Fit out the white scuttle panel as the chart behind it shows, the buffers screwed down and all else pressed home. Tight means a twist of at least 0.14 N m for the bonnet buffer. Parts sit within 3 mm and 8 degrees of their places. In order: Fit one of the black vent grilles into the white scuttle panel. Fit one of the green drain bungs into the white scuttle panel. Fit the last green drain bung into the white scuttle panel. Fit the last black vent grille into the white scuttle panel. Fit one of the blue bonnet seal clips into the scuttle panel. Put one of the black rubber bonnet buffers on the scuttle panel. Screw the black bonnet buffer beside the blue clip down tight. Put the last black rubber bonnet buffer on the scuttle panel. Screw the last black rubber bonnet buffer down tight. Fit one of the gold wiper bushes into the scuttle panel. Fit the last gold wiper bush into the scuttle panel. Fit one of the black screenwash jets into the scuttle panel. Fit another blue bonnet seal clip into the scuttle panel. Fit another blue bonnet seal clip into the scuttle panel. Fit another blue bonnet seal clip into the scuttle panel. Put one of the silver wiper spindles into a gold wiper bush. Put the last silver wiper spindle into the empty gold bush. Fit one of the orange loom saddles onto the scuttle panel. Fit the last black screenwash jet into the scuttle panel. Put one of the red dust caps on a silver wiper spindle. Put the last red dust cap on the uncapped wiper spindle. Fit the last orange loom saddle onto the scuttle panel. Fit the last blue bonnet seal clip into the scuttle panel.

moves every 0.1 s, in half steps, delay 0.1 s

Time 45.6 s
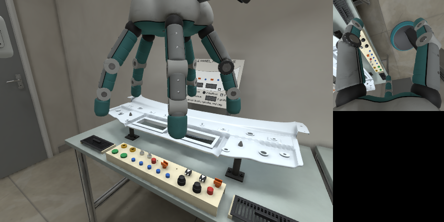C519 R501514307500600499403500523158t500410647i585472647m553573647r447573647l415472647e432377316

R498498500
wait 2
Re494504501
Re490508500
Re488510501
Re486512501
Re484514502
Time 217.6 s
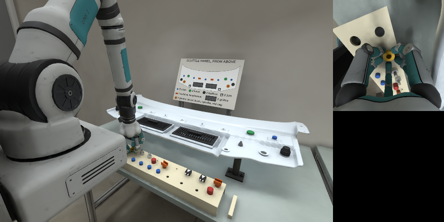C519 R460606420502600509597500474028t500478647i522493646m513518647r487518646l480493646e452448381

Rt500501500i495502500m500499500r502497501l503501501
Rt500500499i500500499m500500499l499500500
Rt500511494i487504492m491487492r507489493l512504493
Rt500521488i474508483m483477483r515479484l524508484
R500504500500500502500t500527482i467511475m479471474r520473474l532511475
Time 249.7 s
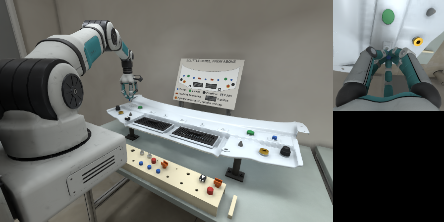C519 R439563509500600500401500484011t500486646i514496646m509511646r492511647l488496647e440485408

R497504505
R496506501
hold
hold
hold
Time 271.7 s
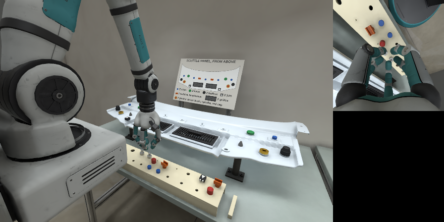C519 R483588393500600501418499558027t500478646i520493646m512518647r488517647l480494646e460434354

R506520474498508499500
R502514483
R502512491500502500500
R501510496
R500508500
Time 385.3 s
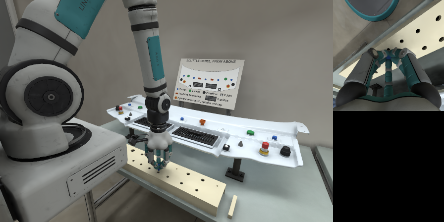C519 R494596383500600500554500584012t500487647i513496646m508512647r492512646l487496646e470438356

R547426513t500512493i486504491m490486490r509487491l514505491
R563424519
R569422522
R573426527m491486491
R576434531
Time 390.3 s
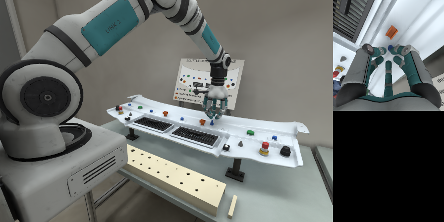C519 R558568435500600500577500564027t500478646i520493647m512517647r488517646l480493646e491460372

R495504505
hold
hold
hold
R500506498
R500514498
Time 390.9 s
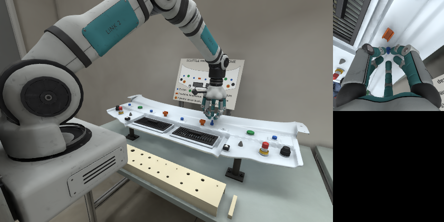C519 R558569436500600500577500563027t500478646i520493647m512517647r488517646l480493646e491460373

R500522498
R501528498
R501528496
R500520498
R498514499
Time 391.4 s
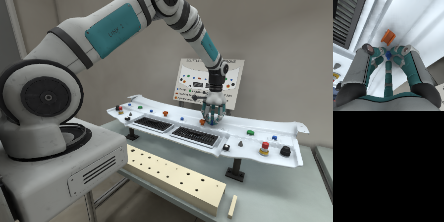C519 R558576435500600500577500563027t500478646i520493647m512517647r488517646l480493646e493463374

R498510499
R500506498
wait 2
Rt500501500i499501500m499498500r500499500l501500500
Rt500504500i496502500m497496500r502496500l504501500
Rm497496500
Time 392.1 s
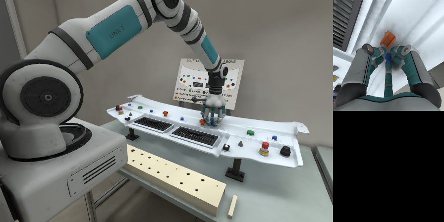C519 R558578436500600500577500564024t500480646i519494647m511516647r488517646l481494646e493464374

Rt500504500i495501500m497495500r503496500l504502500
Rt500504500i495501500m497495500r503496500l505502500
Rt500504500i495501500m496495499r503496500l505502500
Rt500504500i495502500m497497499r503496500l503501500
Rt500501499i497501498m497497497r502498498l503501498
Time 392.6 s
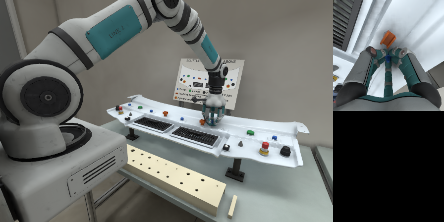C519 R558577435500600500577500563014t500485647i514495648m509511648r491512648l485495648e493464374

Rt500504497i493502495m494493495r505494495l508503495
Rt500506496i491503494m493490494r506492494l511504494
Rm494491495l510503495
hold
hold
R499486496t500507496i489504494m492490493r506491494l512504493
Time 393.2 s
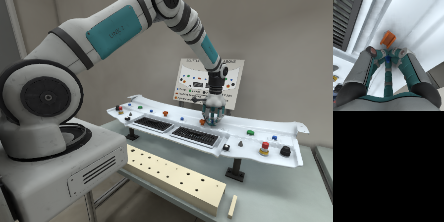C519 R558577436500600500577500564012t500485646i513496646m508510647r492511646l486495647e493464374

R499472496r507491494
R501458496i489504493
R501454489t500507496m492489492
R493462473500498500500
R478478454500496500500
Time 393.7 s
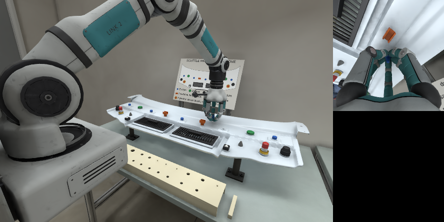C519 R558569434500600500577500564011t500485646i513496646m508510647r492511646l486495647e491458371

R461490433500494500500
R449498418500490500500
R442502409500490500500
R440502408499490502500
R440504408499490502500
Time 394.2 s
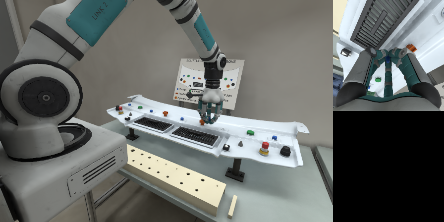C519 R546568414501600501572499569011t500485646i513496646m508510647r492511646l486495647e481444358

R440506410498490500500
R440512410500488500500
R443522411500488500500
R446538416498488500500
R450554424498488500500r506490494l512505493
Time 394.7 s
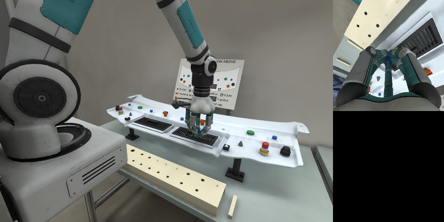C519 R529572389500600501564499577011t500485646i513496646m508510647r492511646l486495647e472436347

R457572436498490500500
R464582447500490502500
R471578458500490500500
R476570463500492500500
R481558474500494500500
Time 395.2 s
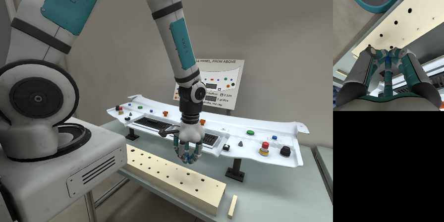C519 R519593374500600500556500583011t500485646i513496646m508510647r491511646l486495647e481440350

R487548483
R496538491i490503495m493490493
R499534496
R500524500
R500514500
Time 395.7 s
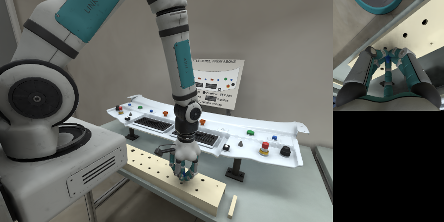C519 R517605371500600500555500584011t500485646i513495646m508510647r491511646l486495647e488447354

hold
Rt500505497i492503495m495492495r505493495l510504494
Rt500502499i497501498m498497498r502498498l503501498
R498500499500498500500t500499500i501500500m500501500r499500500l499500500
Rr499500500
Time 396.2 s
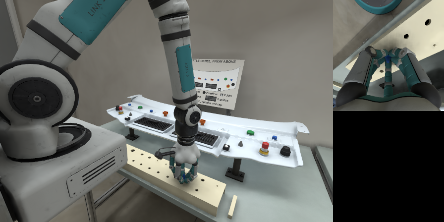C519 R517606372500600500554500584013t500484646i514495646m509511647r491512646l485495647e489447354

Rt500499500i501500500m500501500r499500500
R500498498t500499500m501501500r500501500l499500500
Rt500497500i503499500m502502500r498503500l497499500
Rt500495500i506498500m504506500r497505500l495498500
Rt500496500l496499500
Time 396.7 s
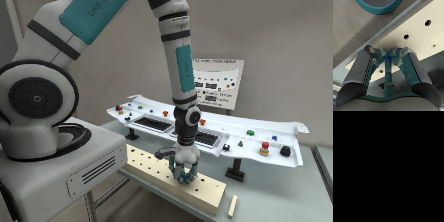C519 R517606372500600500554500584020t500481646i517494646m510513647r489514646l482494647e489447354

Rm503504500
Rm501502500
hold
hold
R500490500
R502484501
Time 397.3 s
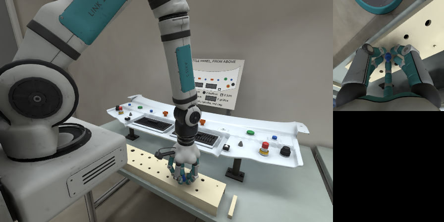C519 R517605372500600500554500584027t500478646i520493647m513517647r487517647l479493647e488447354

R503484503
R503488505
R504492507
R506494507
R505496505
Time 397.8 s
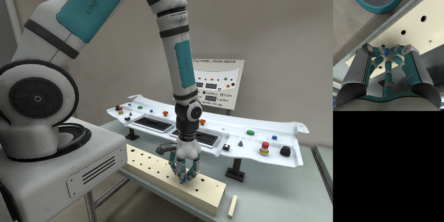C519 R518603374500600500554500584027t500478646i520493647m513517647r487517647l479493647e487445354

R503496505
R503496505
R503496505
R503496505
R503496505
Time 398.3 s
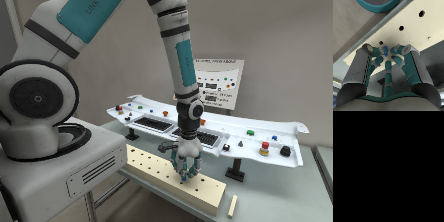C519 R520602375500600500554500584027t500478646i520493647m513517647r487517647l479493647e487445354

R503498505
R503500505
R503500505
R503498505
R502492501t500500501
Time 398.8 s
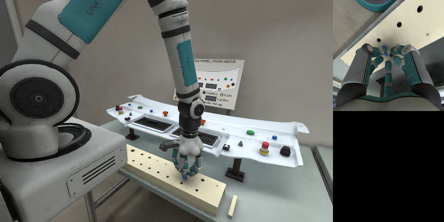C519 R521602377500600500554500584027t500479646i520493647m513517647r487517647l479493647e487446355

R500484498
R494480491
R490482484
R490488484
R492492485
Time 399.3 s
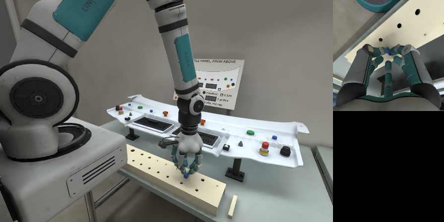C519 R519598375500600500554500584027t500479647i520493647m513517647r487517647l479493647e484443352

R496494491
hold
hold
hold
R502506501500510500500t500497500i503499500m502502500r499502500l497499500
R507514504500518500500m502503500r498503500
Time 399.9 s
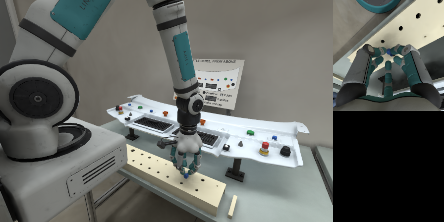C519 R519598374500600500556500583028t500478647i521493647m513518647r487518647l479493647e484443352

R507518504500514500500
R504520501500510500500
R500522500i501500500
R500520498
R500516498
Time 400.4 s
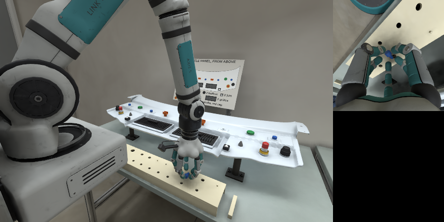C519 R520604375499600500563501578033t500476647i524492647m515520647r485520647l477492647e488447355

R500512498
hold
R500500498
Rt500503500i498501500m498498500r501499500l502501500
Rt500506500i495502500m497495500r503496500l506502500
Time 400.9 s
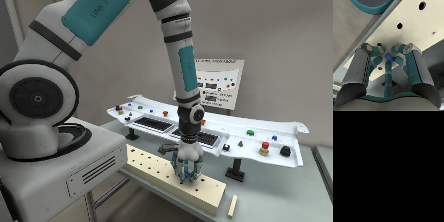C519 R520606375500600500563500578033t500476647i523492647m514520647r485520647l477492647e490448356

Rm497495500
Rt500506500i495501500m496495500r503496500l506502500
Rt500506500i495501500m496495500r503496500l506502500
Rt500506500i495501500m496495500r503496500l506502500
Ri495502500m499499499r501499499l506502499
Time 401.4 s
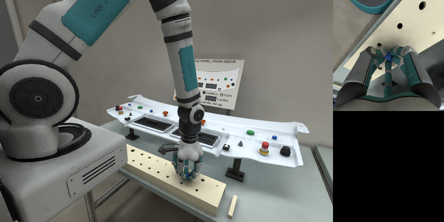C519 R520606375500600500563500578019t500485648i516494647m511514648r488515648l484495648e490448356

Rt500501499i495502500l501500499
Rt500503498i498501499m496496498r503497498l504501498
Rt500507497i494502496m493491496r506493497l509502496
Rt500508497i492502495m492490495r507492496l511503495
Rt500506497i493501496m494493496r506494497l510502495
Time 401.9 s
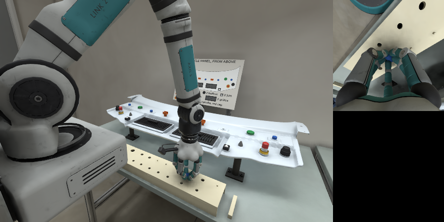C519 R520606375500600500563500578013t500487647i514496647m510511647r489512646l486497648e490448356

Rm493495496r505496497
Rr505497498l509500495
Ri493500496
hold
R499498502500494500500
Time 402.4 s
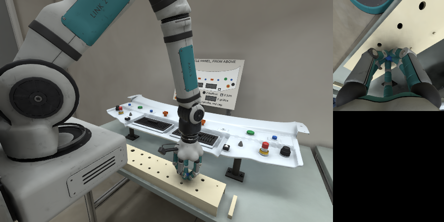C519 R520606375500600500563500578013t500488647i514496646m510511647r490512647l486497647e490448356

R499498504500486500500
R499498504500484500500
R499500502502488500500t500504498i494499497m493496496r505499498l509499496
R498500500502494500500
R500500498500498500500t500503498i495499498m495497497r504499498l507499497
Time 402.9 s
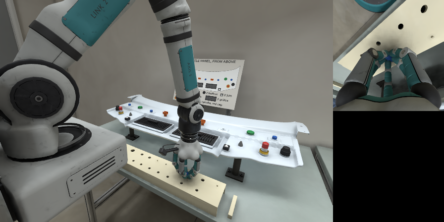C519 R520606377500600500554500584013t500487647i514496646m510511647r490512647l486496647e489448356

Rt500501499i498500499m498499499r501500499l502500499
Rt500500499i500501500m500501500r500500501l499500500
Rt500499500i501500500m500501500r500501500
Rm500501500r500501500l499500500
Rt500499500i501499500m500501500r500501500
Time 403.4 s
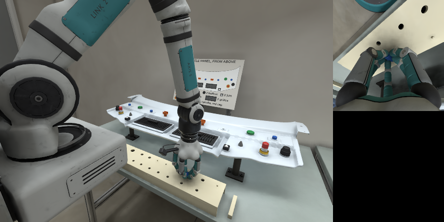C519 R520606377500600500554500584016t500486647i516496646m511512647r489513647l484496648e489448356

Rt500497500i503498500m502503500r498503500l497499500
Rt500493500i507497500m504507499r496507500l494497499
Rt500492500i507497500m504507499r496508500l494497499
Ri505498500m502505499r498505500
Ri501499500m500502500r500501500
